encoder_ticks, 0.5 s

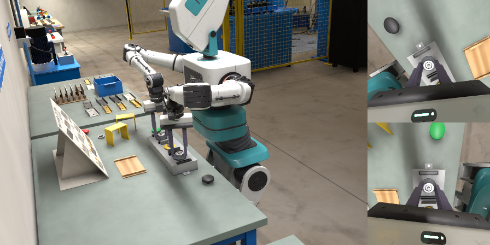R joints 108 34 -107 136 96 -75 -164, 282 -108 917, 0 0 -100, -99 13 0, 40. L joints 108 37 -107 138 95 -76 168, 278 123 917, 0 0 -100, 94 -34 0, 41. Torso joints 349. Base. Camera 715 1454 1606, -31 -88 -37, -93 36 -8
3282,2432,832,3592,3144,1196,185,40,3275,2472,836,3617,3134,1183,3957,41,349,0,0,2048

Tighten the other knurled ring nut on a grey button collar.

3283,2432,832,3593,3144,1196,191,21,3274,2472,836,3617,3134,1183,3958,22,349,0,0,2048
